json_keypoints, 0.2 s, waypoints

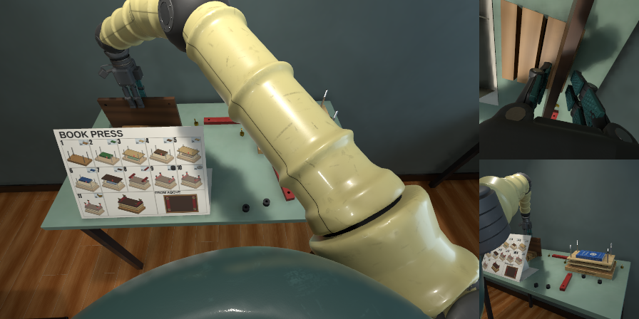R 927 178 169, 0 0 -100, 97 -23 0, 38. Head -14 52. Camera 123 -19 723, 60 -15 -78, -25 -97 0
{"arm": {"points": [927.0, 178.0, 289.5, 898.7, 184.2, 169.5, 955.0, 171.0, 169.4]}, "head": [-0.251, 0.902]}

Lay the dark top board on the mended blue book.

{"arm": {"points": [926.5, 179.2, 291.2, 902.1, 184.5, 171.2, 950.6, 173.1, 171.1]}}
